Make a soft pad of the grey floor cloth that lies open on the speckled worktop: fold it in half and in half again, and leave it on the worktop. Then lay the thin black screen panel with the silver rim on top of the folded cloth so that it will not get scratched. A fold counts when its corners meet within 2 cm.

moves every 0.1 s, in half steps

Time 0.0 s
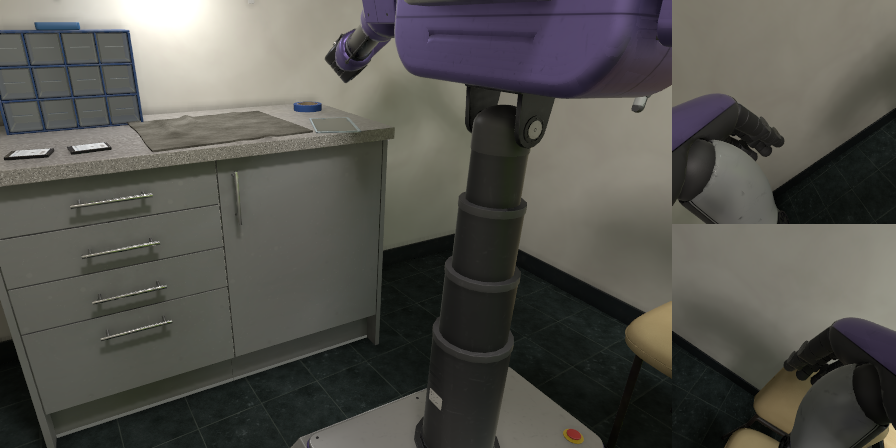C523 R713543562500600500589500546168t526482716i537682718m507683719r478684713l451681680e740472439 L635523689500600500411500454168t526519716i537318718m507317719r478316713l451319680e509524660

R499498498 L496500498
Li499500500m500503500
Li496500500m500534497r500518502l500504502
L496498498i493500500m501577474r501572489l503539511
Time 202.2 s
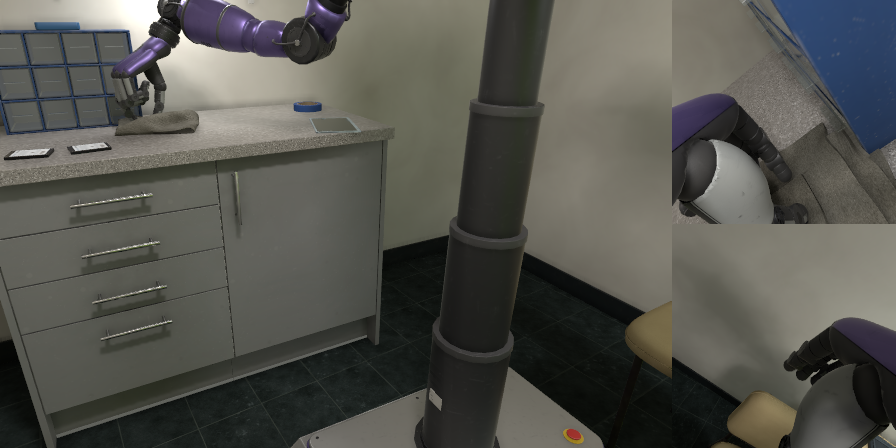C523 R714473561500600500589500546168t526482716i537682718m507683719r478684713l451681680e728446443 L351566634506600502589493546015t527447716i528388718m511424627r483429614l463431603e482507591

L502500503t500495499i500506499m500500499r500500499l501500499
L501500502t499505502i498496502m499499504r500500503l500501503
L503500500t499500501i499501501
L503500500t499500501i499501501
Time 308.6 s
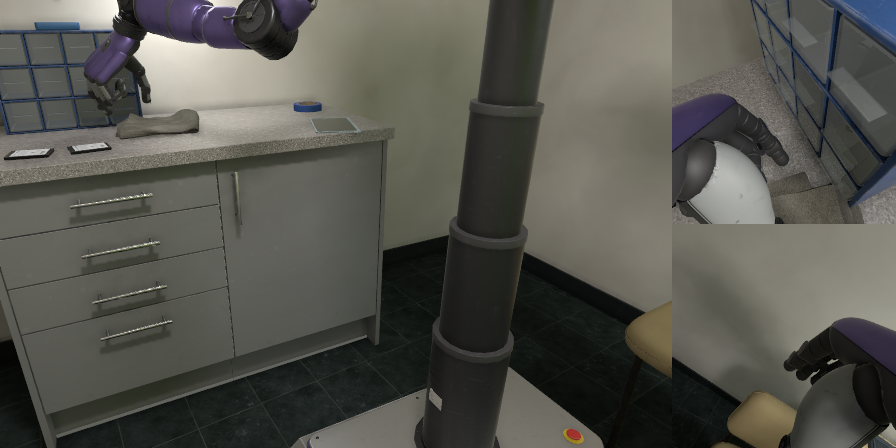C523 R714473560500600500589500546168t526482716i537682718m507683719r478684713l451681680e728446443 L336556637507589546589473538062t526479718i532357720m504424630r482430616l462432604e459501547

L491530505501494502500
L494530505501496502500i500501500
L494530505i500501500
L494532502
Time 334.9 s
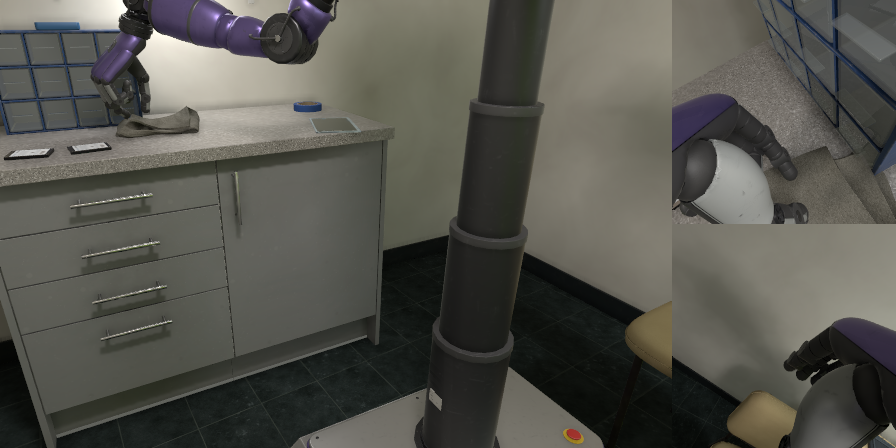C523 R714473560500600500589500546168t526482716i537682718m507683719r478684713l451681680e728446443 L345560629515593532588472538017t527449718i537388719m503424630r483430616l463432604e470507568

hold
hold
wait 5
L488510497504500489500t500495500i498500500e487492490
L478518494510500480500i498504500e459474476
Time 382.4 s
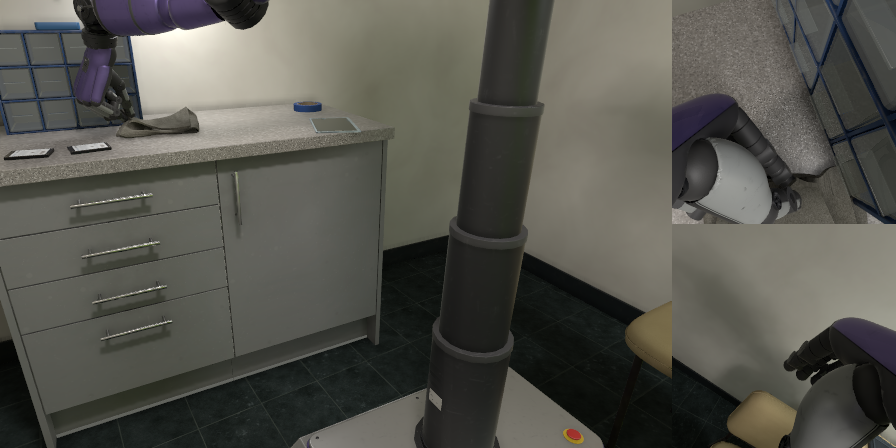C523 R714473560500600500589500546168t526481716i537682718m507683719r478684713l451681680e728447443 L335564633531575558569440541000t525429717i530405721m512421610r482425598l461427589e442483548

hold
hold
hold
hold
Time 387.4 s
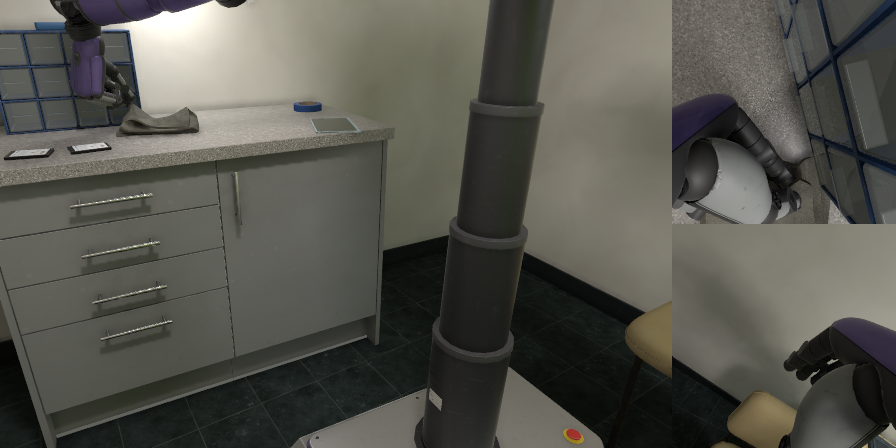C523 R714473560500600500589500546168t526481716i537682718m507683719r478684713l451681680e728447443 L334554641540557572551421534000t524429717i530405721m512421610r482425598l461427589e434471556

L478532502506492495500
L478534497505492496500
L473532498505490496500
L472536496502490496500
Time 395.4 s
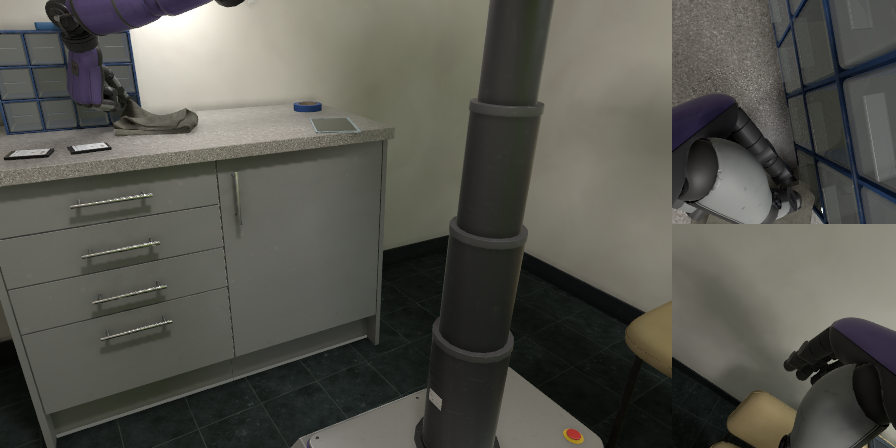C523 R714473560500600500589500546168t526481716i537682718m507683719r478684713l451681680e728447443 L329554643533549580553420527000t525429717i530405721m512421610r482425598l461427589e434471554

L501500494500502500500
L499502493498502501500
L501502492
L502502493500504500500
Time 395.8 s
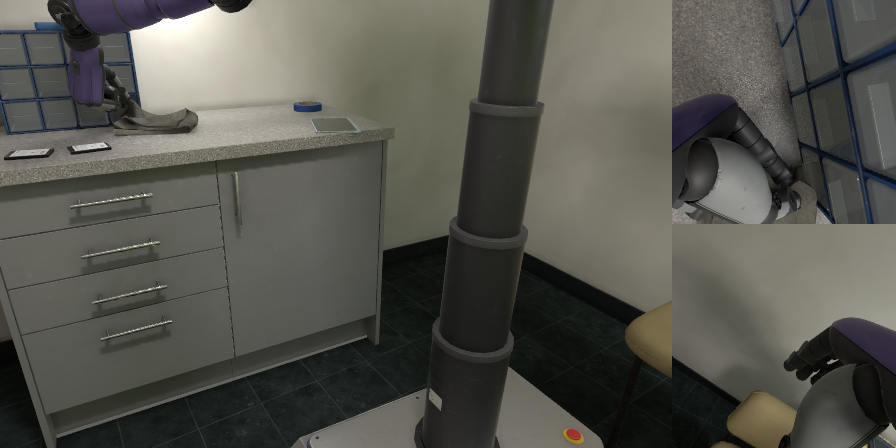C523 R714473560500600500589500546168t526481716i537682718m507683719r478684713l451681680e728447443 L331554642533551579554421528000t524429717i530405721m512421610r482425598l461427589e436474551

L501500494498504501500
L499500493
L503500490498502501500
L501500492
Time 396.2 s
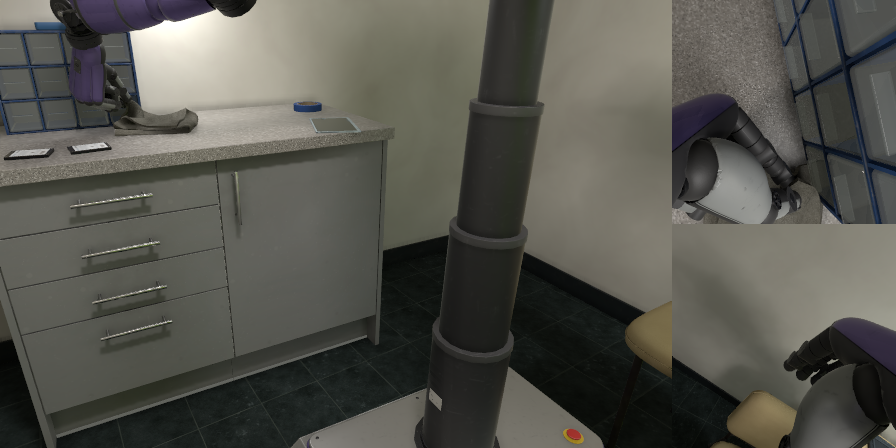C523 R714473560500600500589500546168t526481716i537682718m507683719r478684713l451681680e728447443 L332554640533554578556423530000t525429717i530405721m512421610r482425598l461427589e437477548

L498500497502502499500
hold
hold
L493502501
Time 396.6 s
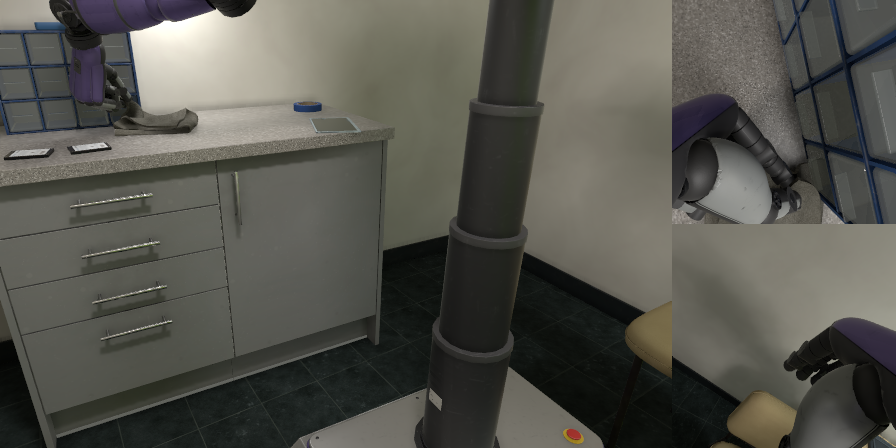C523 R714473560500600500589500546168t526481716i537682718m507683719r478684713l451681680e728447443 L333554640534553578555422528000t525429717i530405721m512421610r482425598l461427589e437477548

hold
hold
R497504500e493524501 Le516530485
R496510498e486542505 L494500499e515536483
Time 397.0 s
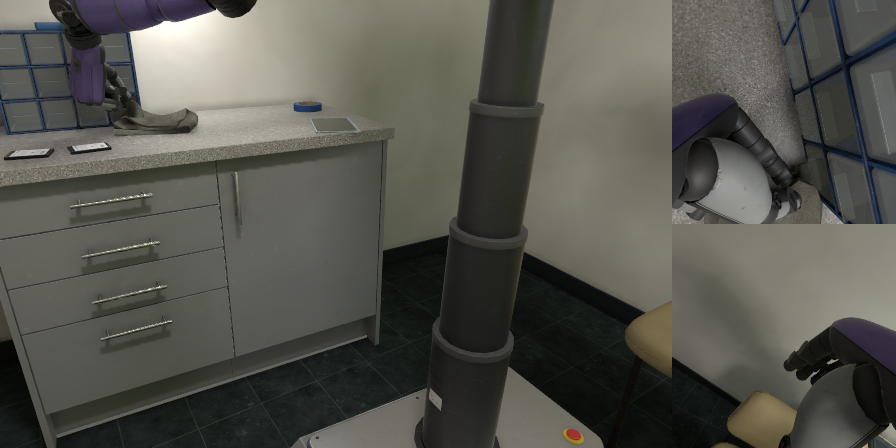C523 R714474560500600500589500546168t526481716i537682718m507683719r478684713l451681680e728448443 L332554640534553578555422529000t525429717i530405721m512421610r482425598l461427589e437477548

R496518498e485550507 Le514540482
R497520500e486550505 Le512540480
R496526498e486552505 Le511542481
R496530498e490552503 Le510546480
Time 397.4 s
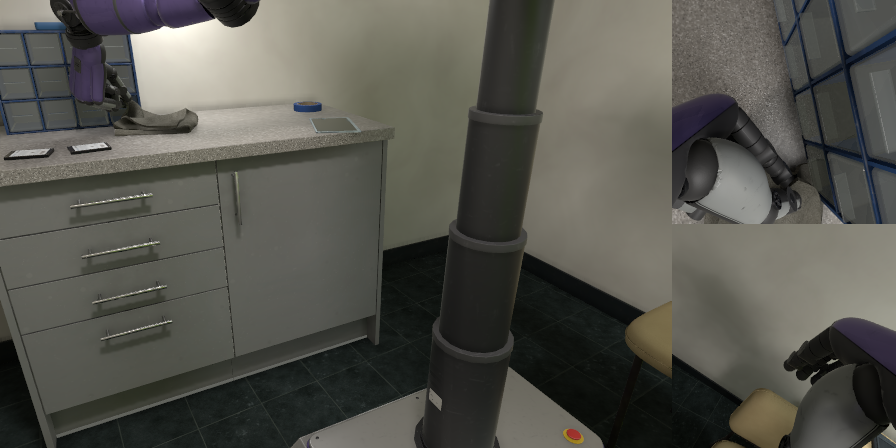C523 R714479560500600500589500546168t526481716i537682718m507683719r478684713l451681680e724460445 L332554640533553578556422529000t525429717i530405721m512421610r482425598l461427589e437482546

R496534498e496548501 L494500499e508548481
R496538498e499542498 Le507548482
R499538498e502540496 Le505546484
R499538498e502540496 Le505546484
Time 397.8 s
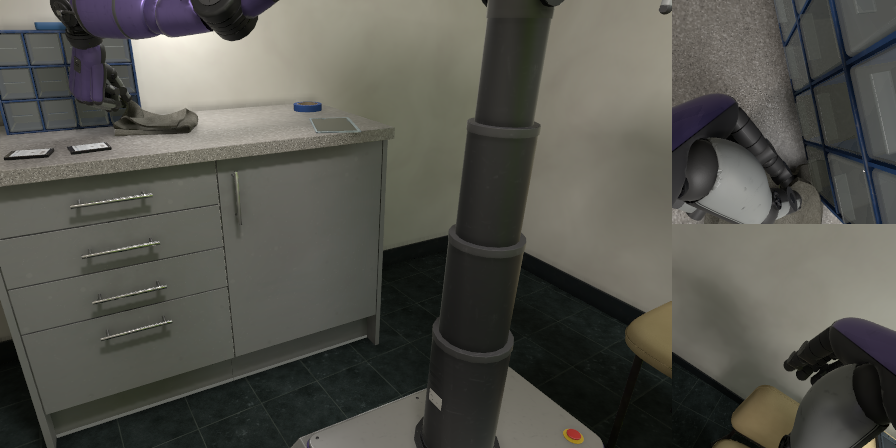C523 R714488560500600500589500546168t526481716i537682718m507683719r478684713l451681680e723469445 L332553640533553578556422529000t525429717i530405721m512421610r482425598l461427589e437489544

R496540498e502540496 Le506546485
R496538498e502540496 Le505544486
R497538500e502540496 Le503542488
R499536498e503538498 Le503542488
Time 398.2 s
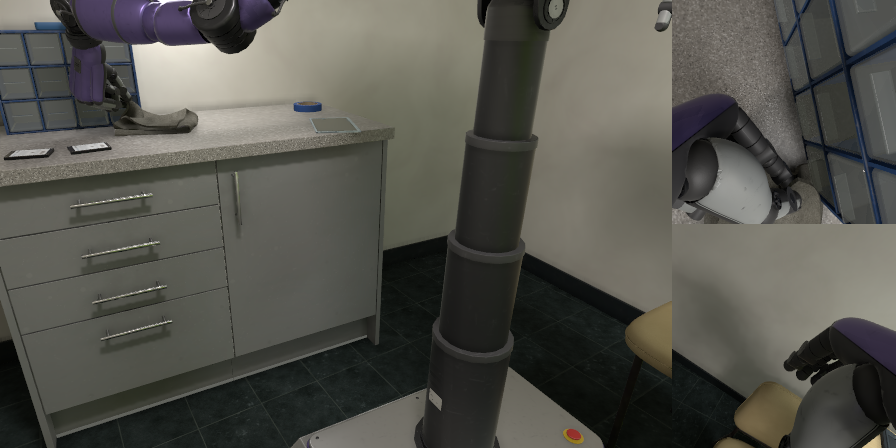C523 R714497560500600500589500546168t526481716i537682718m507683719r478684713l451681680e723478445 L332554640533553578556422529000t525429717i530405721m512421610r482425598l461427589e436496543

R498532497e503536498 Le503542488
R496528498e503532498 L496500498e501538489
R497524500e503528498 Le503532490
R497520500e503522498 Le504528492
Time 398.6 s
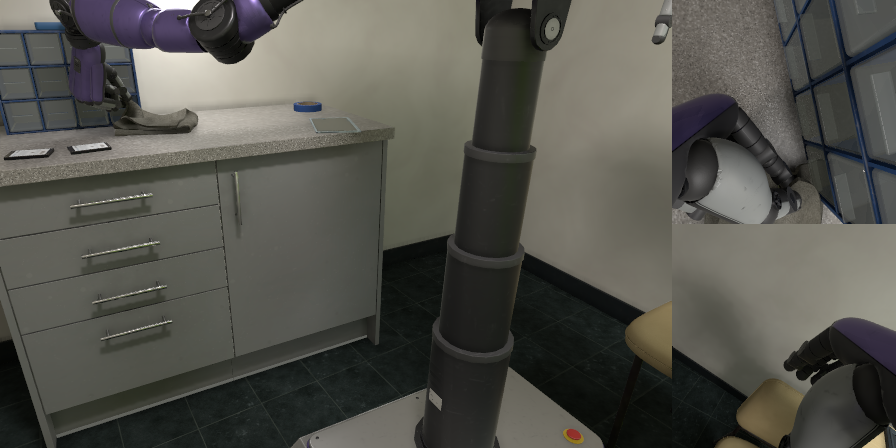C523 R714503560500600500589500546168t526481716i537682718m507683719r478684713l451681680e723485445 L332553640534553578556422529000t525429717i530405721m512421610r482425598l461427589e435502541

R496514498e502516496
R498508497e502512496 L497504500
hold
hold
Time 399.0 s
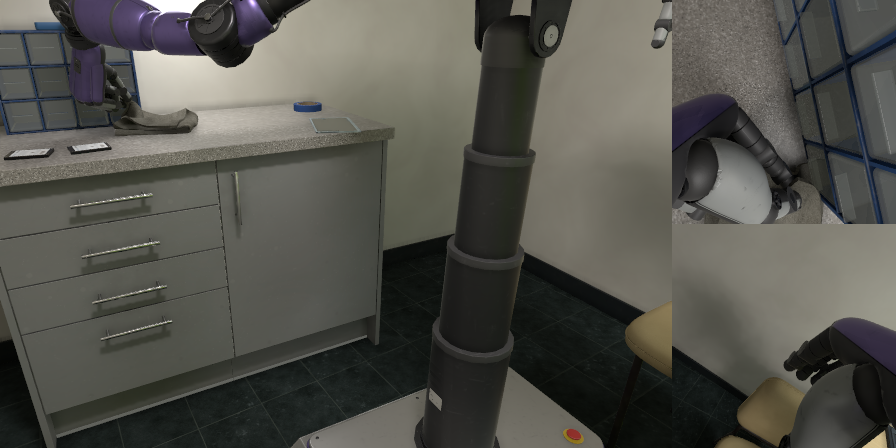C523 R714505560500600500589500546168t526481716i537682718m507683719r478684713l451681680e724488445 L332554640534553578555422529000t525429717i530405721m512421610r482425598l461427589e434504541

hold
hold
hold
hold
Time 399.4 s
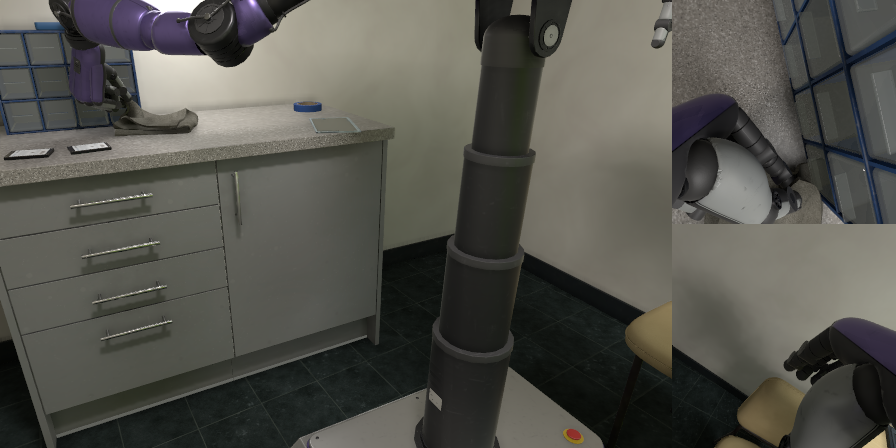C523 R714505560500600500589500546168t526481716i537682718m507683719r478684713l451681680e724488445 L332554640534553578555422528000t525429717i530405721m512421610r482425598l461427589e434504541

hold
hold
hold
hold
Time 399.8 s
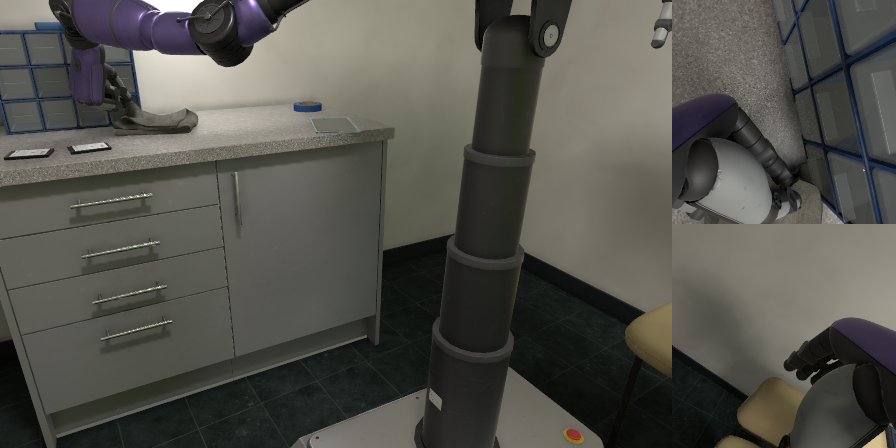C523 R714505560500600500589500546168t526481716i537682718m507683719r478684713l451681680e724488445 L332554640534553578556422528000t525429717i530405721m512421610r482425598l461427589e434504541

hold
hold
hold
hold
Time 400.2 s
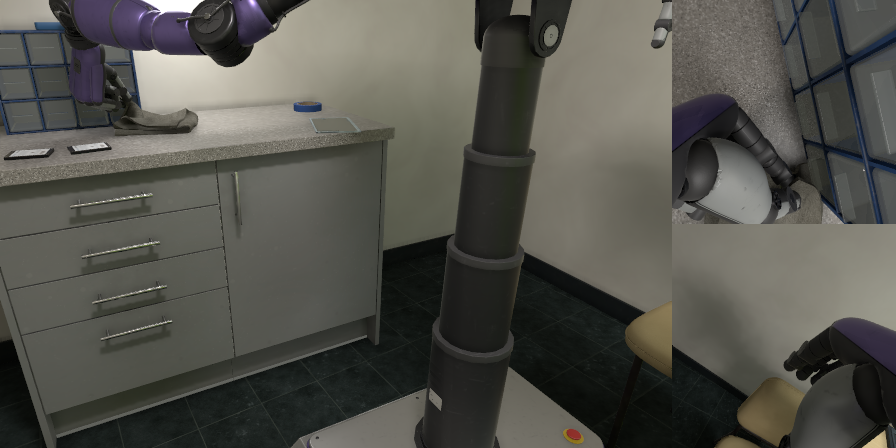C523 R714505560500600500589500546168t526481716i537682718m507683719r478684713l451681680e724488445 L332554640534553578556422529000t524429717i530405721m512421610r482425598l461427589e434504541

L498506494500500497500
L499510488
L497514487500500497500
L497516490499500496500
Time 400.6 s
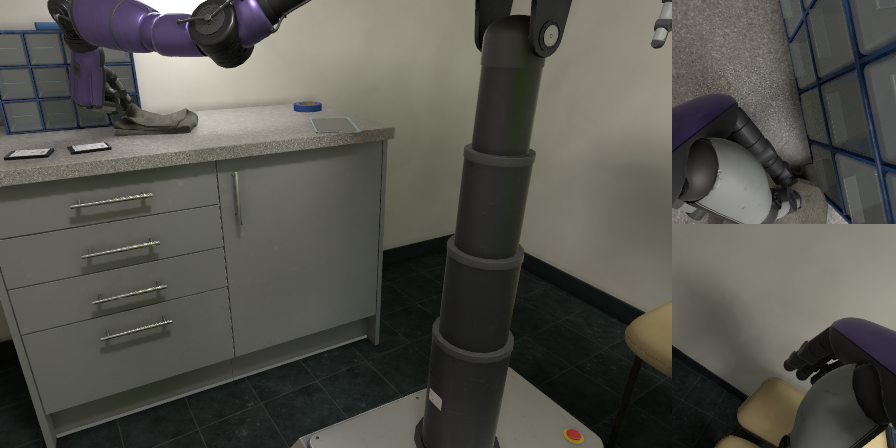C523 R714505560500600500589500546168t526481716i537682718m507683719r478684713l451681680e724488445 L333556638535552578554421529000t525429717i530405721m512421610r482425598l461427589e435504541

L497518492501500494500
L495518494499500496500
L494518495499498496500
L493516498
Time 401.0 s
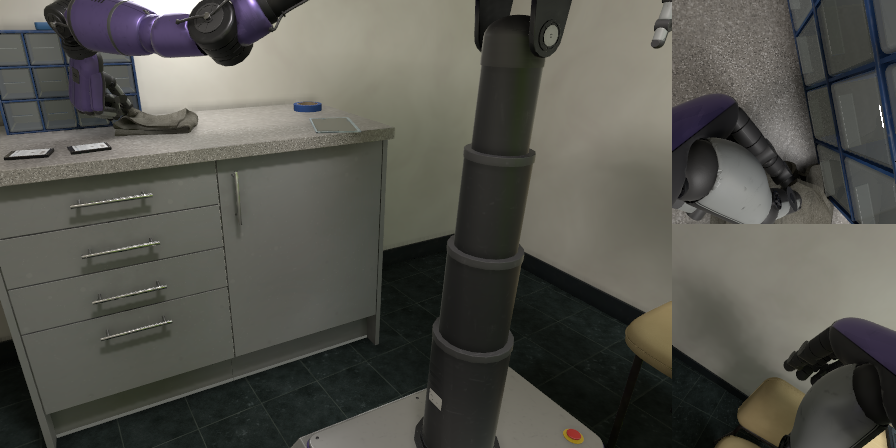C523 R714505560500600500589500546168t526481716i537682718m507683719r478684713l451681680e724488445 L333560637537550578550418528000t525429717i530405721m512421610r482425598l461427589e434503542

L493518498499498498500
L492518499499498498500
L492518499500498497500
L490518500500498497500
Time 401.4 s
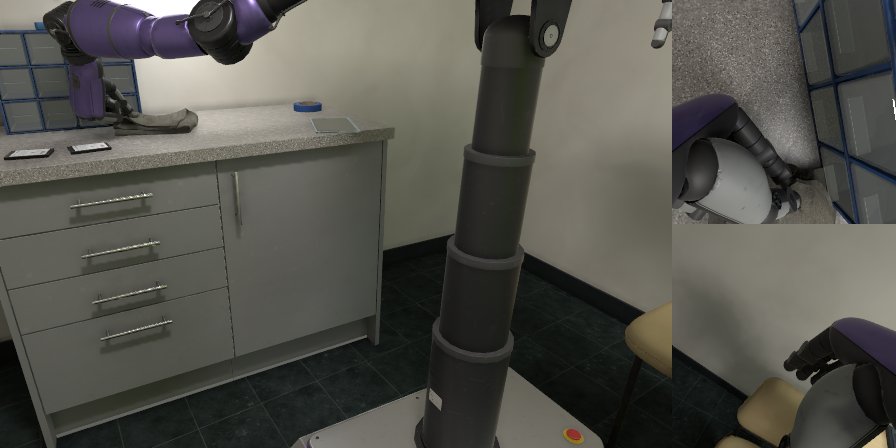C523 R714505560500600500589500546168t526481716i537682718m507683719r478684713l451681680e724488445 L333564637537549579548417528000t525429717i530405721m512421610r482425598l461427589e433503544

L488514504499498498500
L489508509
L491504507
hold
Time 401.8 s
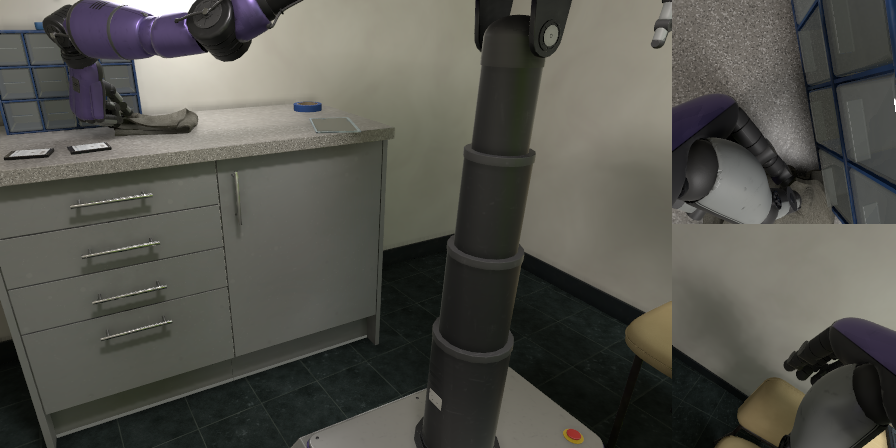C523 R714505560500600500589500546168t526481716i537682718m507683719r478684713l451681680e724488445 L332565639537549579548417529000t525429717i530405721m512421610r482425598l461427589e432501546

hold
hold
hold
hold
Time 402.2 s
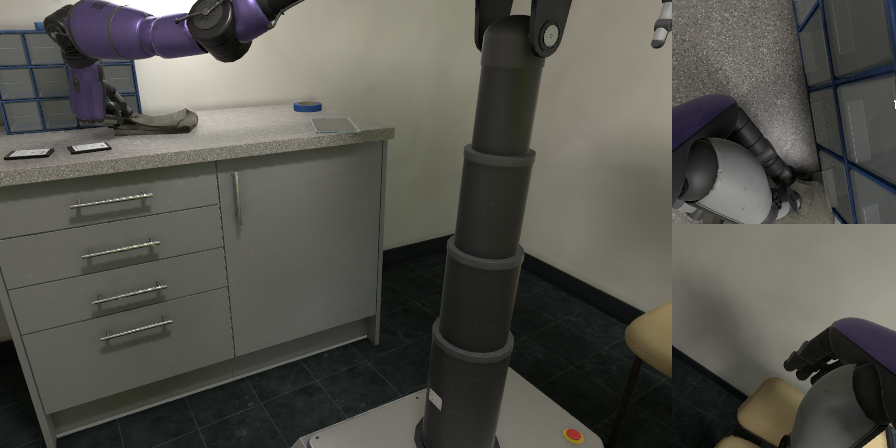C523 R714505560500600500589500546168t526481716i537682718m507683719r478684713l451681680e724488445 L331565639537549579548417529000t525429717i530405721m512421610r482425598l461427589e433501546

hold
hold
hold
hold
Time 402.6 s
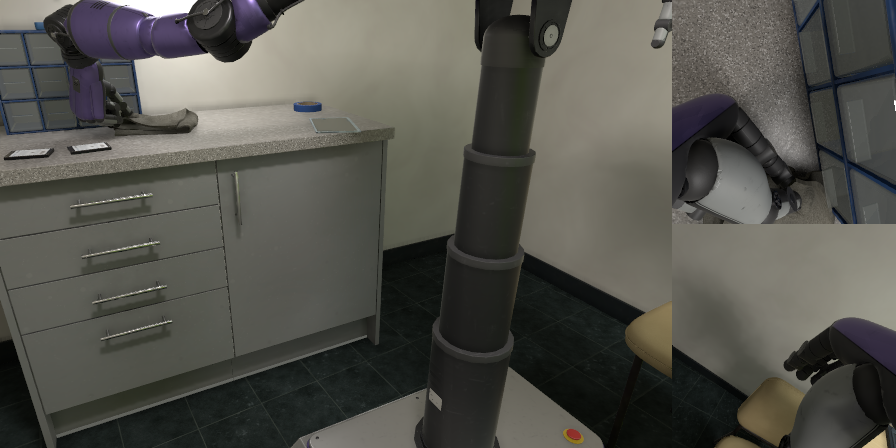C523 R714505560500600500589500546168t526481716i537682718m507683719r478684713l451681680e724488445 L332565639537549579548417529000t525429717i530405721m512421610r482425598l461427589e433501546

hold
hold
hold
L492500503
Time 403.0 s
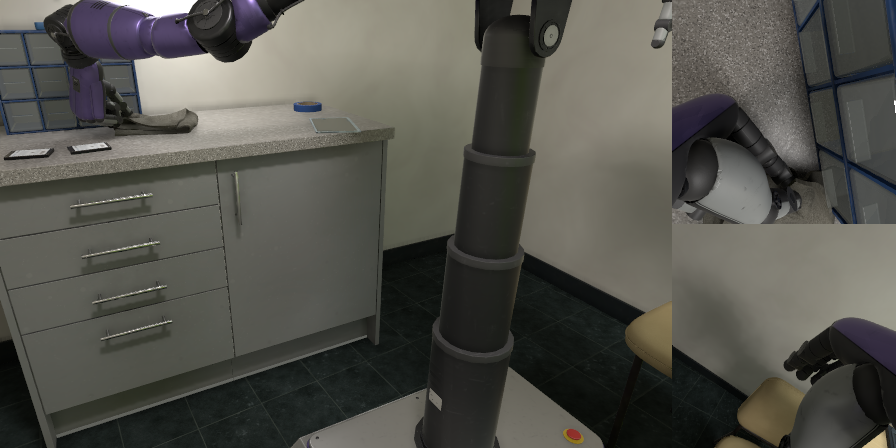C523 R714505560500600500589500546168t526481716i537682718m507683719r478684713l451681680e724488445 L331565639537549579548417529000t525429717i530405721m512421610r482425598l461427589e433501546

L492498506502500499500
L491498507
L491500507501500502500
L489498509
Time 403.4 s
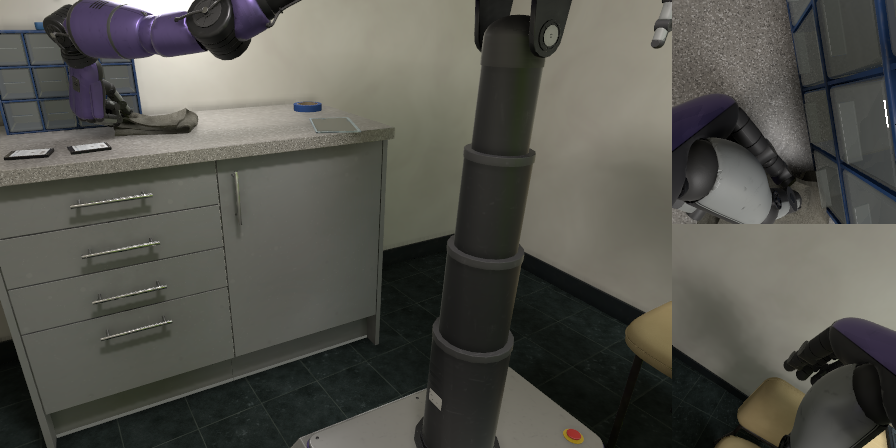C523 R714505560500600500589500546168t526481716i537682718m507683719r478684713l451681680e724488445 L331565641537548580548417528000t525429717i530405721m512421610r482425598l461427589e432500548

L489500509
L489500509500498500500
L492502509
L492502506
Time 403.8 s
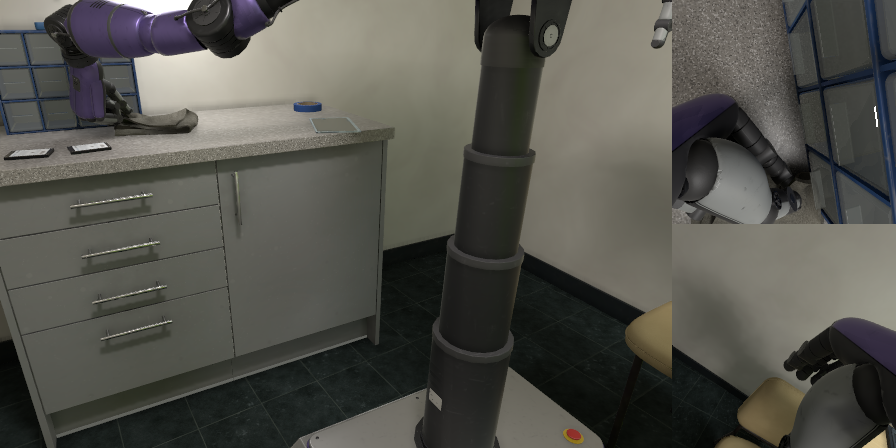C523 R714505560500600500589500546168t526481716i537682718m507683719r478684713l451681680e724488445 L330564643536548580548417528000t525429717i530405721m512421610r482425598l461427589e431499549

hold
hold
hold
hold
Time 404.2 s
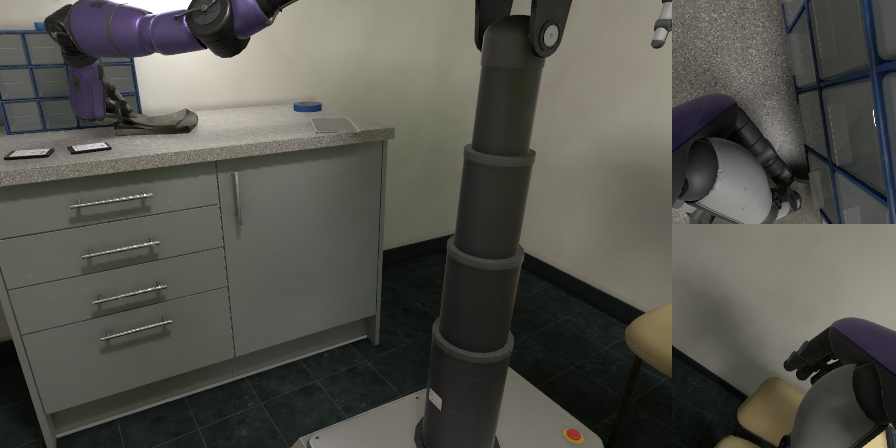C523 R714505560500600500589500546168t526481716i537682718m507683719r478684713l451681680e724488445 L330564643536548580548417529000t525429717i530405721m512421610r482425598l461427589e431499550

hold
hold
hold
hold
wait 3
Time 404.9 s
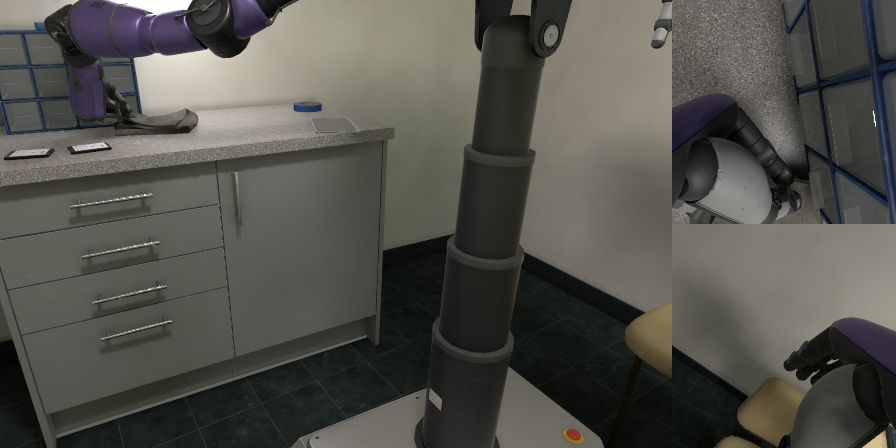C523 R714505560500600500589500546168t526481716i537682718m507683719r478684713l451681680e724488445 L330564643536548580548417529000t525429717i530405721m512421610r482425598l461427589e431499550

hold
hold
hold
hold
hold
